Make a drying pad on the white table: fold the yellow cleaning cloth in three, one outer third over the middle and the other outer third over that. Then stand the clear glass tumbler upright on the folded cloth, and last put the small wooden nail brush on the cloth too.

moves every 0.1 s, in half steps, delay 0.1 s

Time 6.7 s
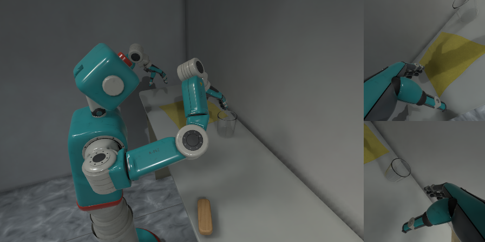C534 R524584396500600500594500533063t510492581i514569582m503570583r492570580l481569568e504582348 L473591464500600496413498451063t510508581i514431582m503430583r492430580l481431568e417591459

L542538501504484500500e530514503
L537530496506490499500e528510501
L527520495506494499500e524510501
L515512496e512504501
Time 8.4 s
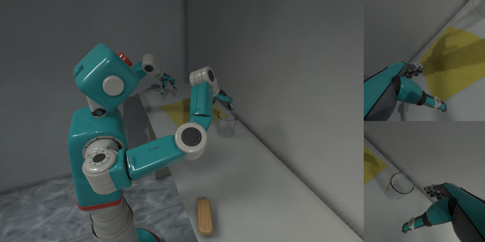C534 R534592410498598521595496530063t510492581i514569582m503570583r492570580l481569568e503583351 L483600465500600500419500441063t510508581i514431582m503430583r492430580l481431568e424594459

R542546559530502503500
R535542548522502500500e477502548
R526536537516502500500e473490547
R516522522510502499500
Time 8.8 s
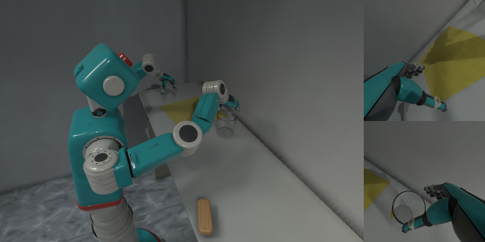C534 R543601423496591540596493527063t510492581i514569582m503570583r492570580l481569568e500586359 L483600465500600500419500441063t510508581i514431582m503430583r492430580l481431568e424594459

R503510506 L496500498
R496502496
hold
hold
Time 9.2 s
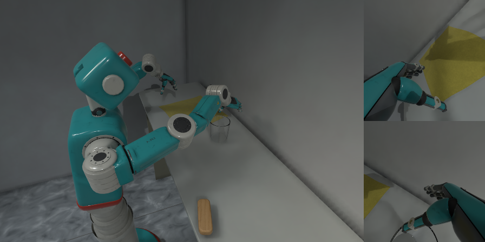C534 R546604427496590544596491526063t510492581i514569582m503570583r492570580l481569568e497585364 L483600465500600500419500441063t510508581i514431582m503430583r492430580l481431568e423593459

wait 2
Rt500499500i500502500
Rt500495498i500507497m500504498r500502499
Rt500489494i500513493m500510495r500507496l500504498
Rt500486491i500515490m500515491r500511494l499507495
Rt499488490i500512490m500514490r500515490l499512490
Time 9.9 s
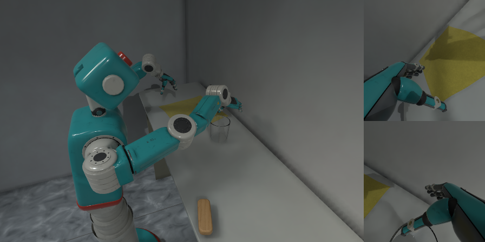C534 R546604427496590544596491526063t510487579i514575580m503574581r492573579l481569567e497585364 L483600465500600500419500441063t510508581i514431582m503430583r492430580l481431568e423593459

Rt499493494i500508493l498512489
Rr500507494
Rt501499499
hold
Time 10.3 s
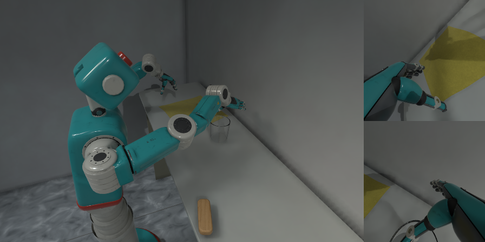C534 R546604427496590544596491526063t509476570i514587571m503588571r492587569l480582556e497585364 L483600465500600500419500441063t510508581i514431582m503430583r492430580l481431568e423593459

R491498491498496498500l500501499
R487498487492490495500
R482500482487484492500e512496481
R478500479483480492500e513490477 Le506506501
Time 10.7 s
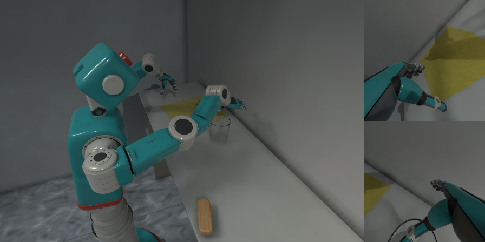C534 R545604426496591542595490529063t510475570i514588570m503588571r492588568l479583554e498586363 L483600465500600500419500441063t510508581i514431582m503430583r492430580l481431568e424593459

R476498479479476490500
R474498479479474490500
R474498479479476490500
R476500477479476490500
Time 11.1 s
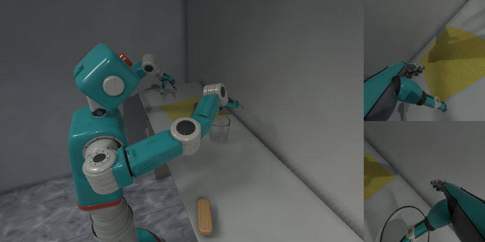C534 R541604423497596528588489546063t510475570i514588570m503588571r492588568l479583554e501584357 L483600465500600500419500441063t510508581i514431582m503430583r492430580l481431568e424593459

R476500479479476490500
R476498479479474490500
R478498481481478490500
R482498484485482492500
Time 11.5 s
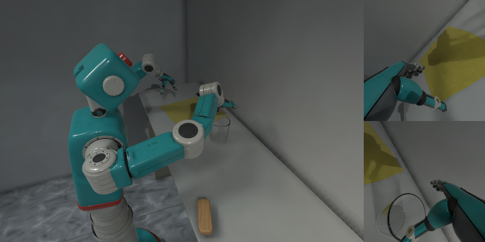C534 R537604418501599512577491563063t510475570i514588570m503588571r492588568l479583554e502583353 L483600465500600500419500441063t510508581i514431582m503430583r492430580l481431568e424593459

R487500489491488495500
hold
hold
hold
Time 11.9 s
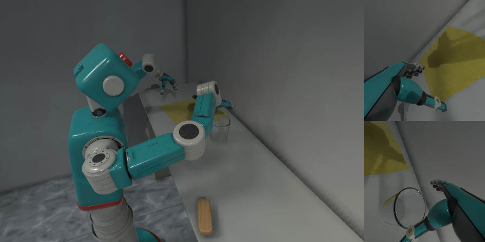C534 R534604416505600505571493570063t510475570i514588570m503588571r492588568l479583554e503583352 L483600465500600500419500441063t510508581i514431582m503430583r492430580l481431568e424593459

hold
R496498496
R495498493
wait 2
R496498496
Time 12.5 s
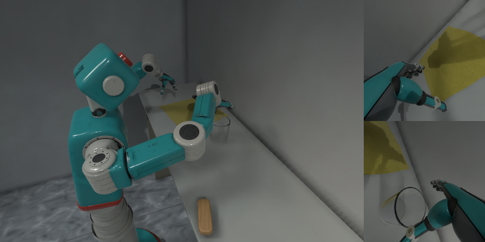C534 R534604416505600505571493570063t510475570i514588570m503588571r492588568l479583554e503583351 L483600465500600500419500441063t510508581i514431582m503430583r492430580l481431568e424593459

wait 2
R500512498
R502526498
R502536498
R500538498
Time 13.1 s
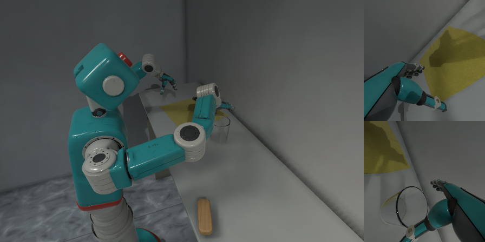C534 R534607416505600505571493570063t510475570i514588570m503588571r492588568l479583554e503584351 L483600465500600500419500441063t510508581i514431582m503430583r492430580l481431568e424593459

R498532498
R496524498
R496514498
hold
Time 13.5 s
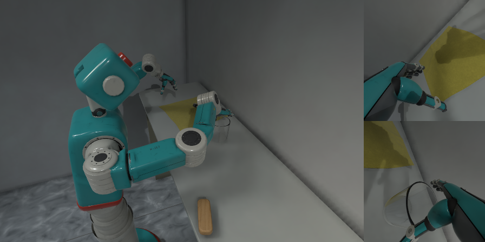C534 R535614417505600505571493570063t510475570i514588570m503588571r492588568l479583554e504588351 L483600465500600500419500441063t510508581i514431582m503430583r492430580l481431568e424593459

hold
R498498496
hold
Rt500504504i500494505m500495504r500495504l501496505
hold
Rt500501501i500494504m500495504r500495504l501496505
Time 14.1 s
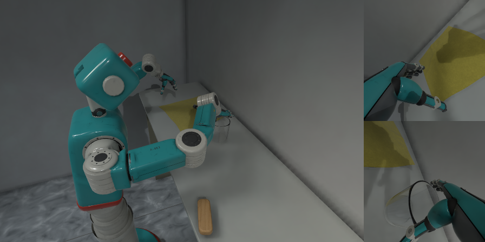C534 R535615417505600505571493570063t510476571i514586571m503587572r492587569l480583555e504588351 L483600465500600500419500441063t510508581i514431582m503430583r492430580l481431568e424593459

Rt500498498i500492505m500495504r500495504l501496504
Ri500493504m500495503r500495504l501496504
Ri500499500m500494503r500495503l501496504
Rm500494503r500494503l500496504
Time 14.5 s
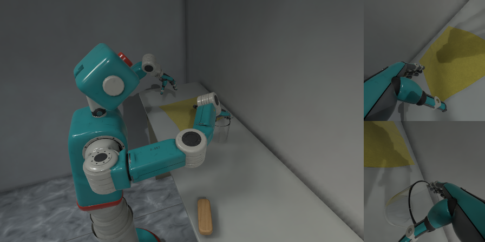C534 R535615417505600505571493570063t510476571i514580576m503580577r492580575l481577561e504588351 L483600465500600500419500441063t510508581i514431582m503430583r492430580l481431568e424593459

Rm500495503r500494503l500496503
Rm500496503r500495503l500492505
Rt500503502i500498501m500499500r500498502l500498501
Rt500511507i500493503m500497500r500498501
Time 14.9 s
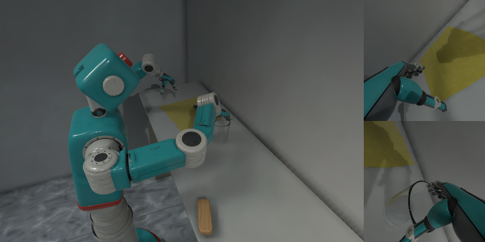C534 R535615417505600505571493570063t510475570i514580576m503575580r492575578l481569567e504588351 L483600465500600500419500441063t510508581i514431582m503430583r492430580l481431568e424593459

Rt500519510i499488504m500494500r500495501
Rt499520509i499488504m500492501r501494502
Rt499515506i499486505m500487503r501494502l500499501
Rt500517505i499485505m500485503r501494502l500496503
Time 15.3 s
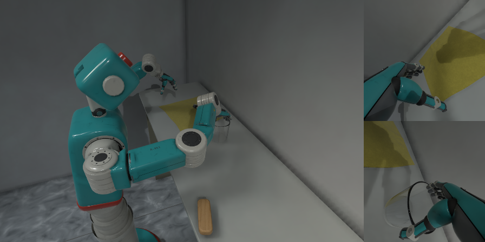C534 R535614417505600505571493570063t510486578i514574578m502573580r491573579l481571566e504588351 L483600465500600500419500441063t510508581i514431582m503430583r492430580l481431568e424593459

Rt500518505i499484505r501494502
Rt499519505
R496500496r501494501
R496484496t498517504m501486502r501494502
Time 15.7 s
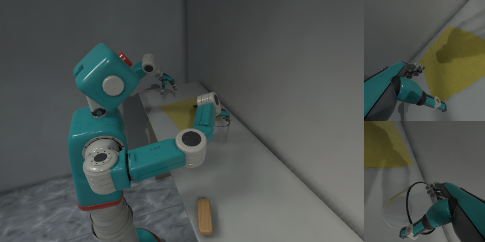C534 R535614417505600505571493570063t511487579i514573579m502571582r491571580l481567569e504588351 L483600465500600500419500441063t510508581i514431582m503430583r492430580l481431568e424593459

R499464492
R501448472500506500500t497515503i499484504r502491502e502470486
R506442446500512498500e506468460
R511460419500520498500e512484443
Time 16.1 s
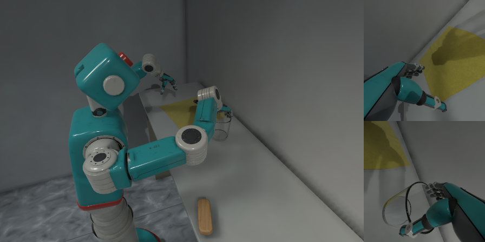C534 R535607413505600505573493568063t512488579i514573579m502571583r491570580l481567569e504585349 L483600465500600500419500441063t510508581i514431582m503430583r492430580l481431568e424593459

R517484403500524500500t495515503i499483504m501485501r502492502e512498429
R518496397500526500500e507502422
R518498395500526500500e501500422
R518498395500528500500
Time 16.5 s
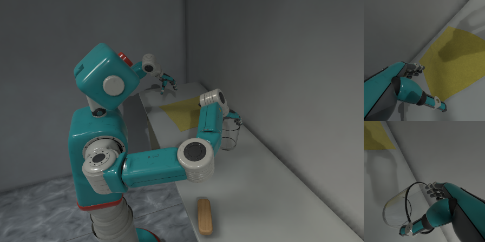C534 R539603393506600504584492554063t512488579i515573580m502571583r491570580l481567569e506583334 L483600465500600500419500441063t510508581i514431582m503430583r492430580l481431568e424593459

R518498395500528500500
R518498395500526500500
R517500399498526502500t495515503m502484501r503491502
R514510411498524502500
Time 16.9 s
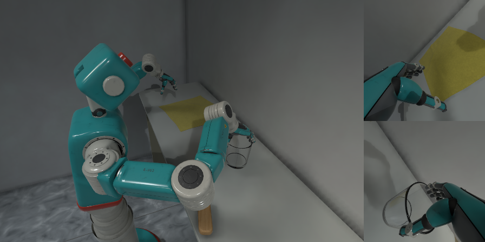C534 R544603371507600503593492537063t512488579i515573580m502571583r491570580l481567569e504584317 L483600465500600500419500441063t510508581i514431582m503430583r492430580l481431568e423593459

R512520429500518500500
R507528456500510498500t495515503i497482504m501483501r502490502
R502528482
R498516496
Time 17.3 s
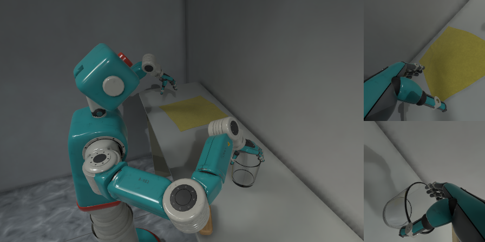C534 R546608359507600502596493526063t512487579i515573580m503571583r492570580l481567569e500587307 L483600465500600500419500441063t510508581i514431582m503430583r492430580l481431568e424593459

hold
hold
R496498498
Rt495515503i498481504r503489502
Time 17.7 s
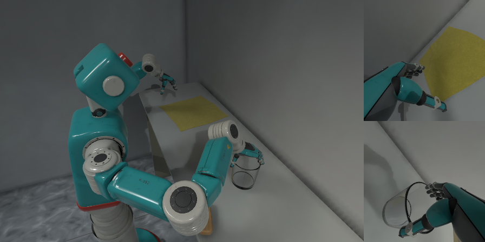C534 R546610359507600502596493526063t512487579i515574580m503571583r491570580l481567569e500588307 L483600465500600500419500441063t510508581i514431582m503430583r492430580l481431568e424593459

hold
R498500500
R498504500
R498508500500500502500
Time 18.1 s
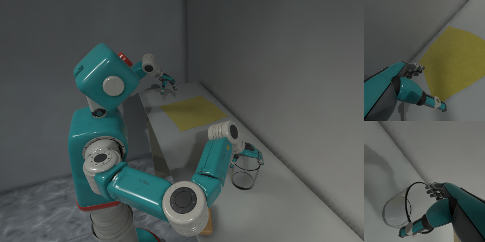C534 R546610359507600502596493526063t512487579i515574580m503571583r491570581l481567569e500588307 L483600465500600500419500441063t510508581i514431582m503430583r492430580l481431568e424593459

R498510500
R498510500
R498508498500502500500
R498508498
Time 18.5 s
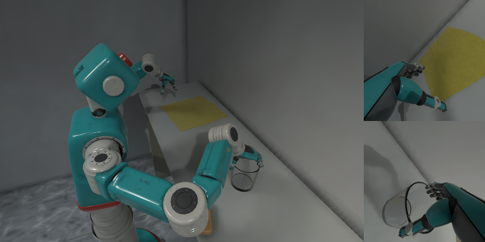C534 R546613359506600502596494526063t512487579i515574580m503571583r491570581l481567569e500589307 L483600465500600500419500441063t510508581i514431582m503430583r492430580l481431568e424593459

R498508500
R498498498
hold
R498498500
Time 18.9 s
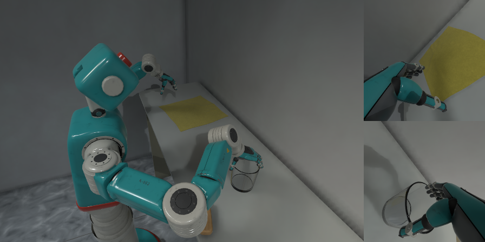C534 R546613359507600502597493525063t512487579i515574580m503571583r491570581l481567569e500589307 L483600465500600500419500441063t510508581i514431582m503430583r492430580l481431568e424593459

hold
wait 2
Rt497514504i498484504m501486501r502492502 Lt500496501i500503501m500504500r500504500l500503501
Rt498505502i499494502m501495501r501497501 Lt500489503i500506502m500503501
Rt500500499i500501500m500501500r500501500l500501500 Lt500498500i500502500m500503500l500501501
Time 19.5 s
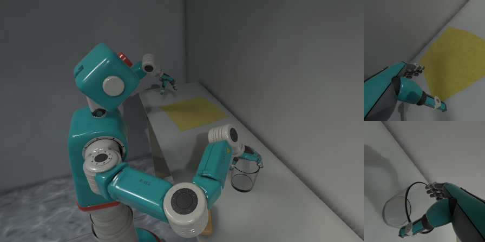C534 R546613359506600502596493525063t512486579i515574580m503572583r491570581l481567569e500589307 L483600465500600500419500441063t510505582i514432583m503432583r492432580l482433569e424593459

Rt500499499i500503498m500503498r500503498l500502499 Lt500487501i500506501m500504500
Rt499498498i500504497m500505497r500505497l500505497 Lt501470498i499514502m500509500
Rt500491494i499513490m500512491r501513491l499515488 Lt500504499i500497499m500499500
Rt498492493i499510493m500512491 Lm500497500l500501500
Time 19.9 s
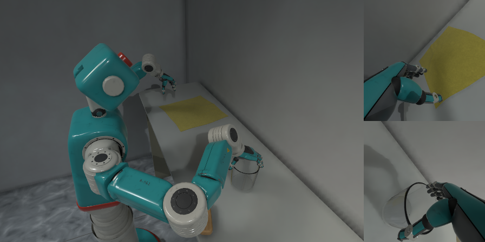C534 R546613359506600502596493525063t512483577i515578577m503576581r491575578l481570566e500589307 L483600465500600500419500441033t510485583i513444585m503439583r492434580l481433569e424593459

Rt498495495i499505496
R498500498t498499498m500503497r500504497
Rt499501500 Ll500501501
Rt500501500
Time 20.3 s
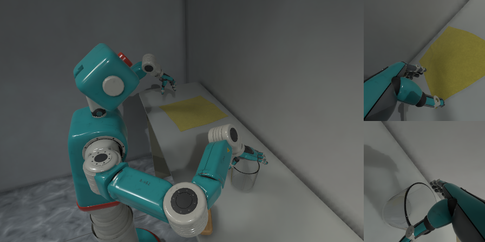C534 R546613359506600501596494525063t510476571i514586571m503586573r492585571l480581557e500589307 L483600465500600500419500441057t510503582i514437584m503435583r492434580l481434569e424593459

hold
Ll500499500
hold
R498498500 L498500498
R498482500t500501501 L513512493500502500500
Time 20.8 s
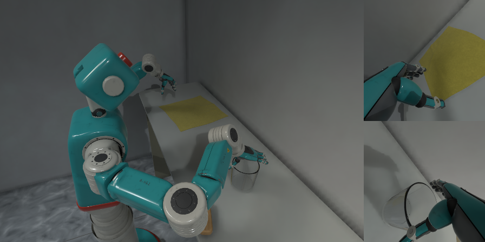C534 R546613359506600501597494525063t510476571i514585571m503586572r492586570l480581557e500589307 L483600465500600500419500441058t510504582i514436584m503434583r492434580l481435570e424593459

R494464497 L532528487500504500500
R481452488 L550542481500506500500
R464448476500500498500 L561550477500506500500
R442460461t500499500 L565554475500506498500
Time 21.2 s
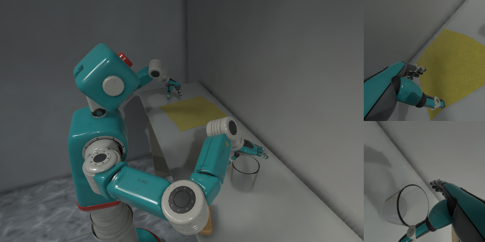C534 R544606357506600501596493525063t510477571i514585571m503586572r492586570l480581557e500587307 L492607462499600499417499444058t510504582i514436584m503434583r492434580l481435569e429597459

R425478451502502498500 L567556475502506498500
R417490448 L563556477502508498500
R421494451500502500500 L555554480500508500500
R432496458500502500500 L544550485
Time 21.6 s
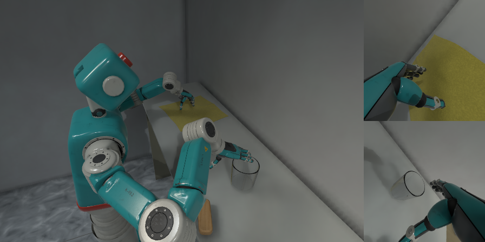C534 R529601348508600502597492524063t510476572i514585571m503586572r492586570l480581557e492585296 L506619457500600500414500448059t510504582i514436584m503434583r492434580l481435569e440605456

R449498468 L538546488500502498500
R470500483 L529538489500502498500
L519530492
L511518495
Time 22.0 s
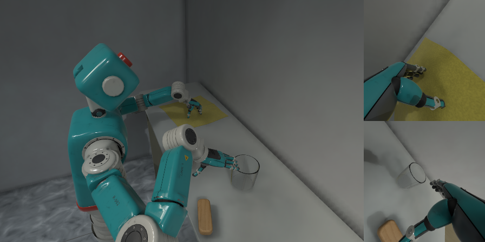C534 R520601342508600502597491524063t510476572i514585571m503586572r492586570l480581557e484586289 L513628455500600500413500450059t510504582i514436584m503434583r492434580l481435569e446609452

R498498500 L502506498
hold
hold
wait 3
R500498502 L496498500
